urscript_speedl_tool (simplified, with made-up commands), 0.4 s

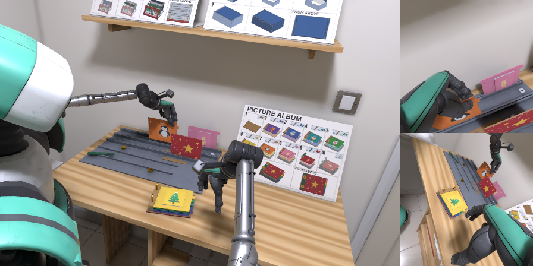R 69 511 614, 0 100 -2, -39 2 92, 86, tips 16 -4 124, 24 97 126, 6 97 125, -10 41 66, -21 39 60. L -78 536 1131, 36 93 2, -27 12 -95, 0, tips 15 -40 124, 23 -52 125, 6 -52 125, -9 -40 61, -21 -39 55. Base. Camera 679, 3 45 89, 100 -8 0

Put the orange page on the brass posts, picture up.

right: speedl(in_tool([0.000, 0.000, 0.000, 0.00, 0.00, 0.00]), a=5)
right: rq_move(28)
right: set_thumb([0.000, 0.000, 0.000])
right: set_index([0.000, 0.000, 0.000])
right: set_middle([0.000, 0.000, 0.000])
right: set_ring([0.000, 0.000, 0.000])
right: set_little([0.000, 0.000, 0.000])
left: speedl(in_tool([0.008, -0.002, -0.019, 0.00, 0.00, 0.00]), a=5)
left: rq_move(254)
left: set_thumb([0.000, 0.000, 0.000])
left: set_index([0.000, 0.000, 0.000])
left: set_middle([0.000, 0.000, 0.000])
left: set_ring([-0.002, -0.002, -0.008])
left: set_little([-0.003, -0.004, -0.005])
set_base([0.000, 0.000, 0.000])
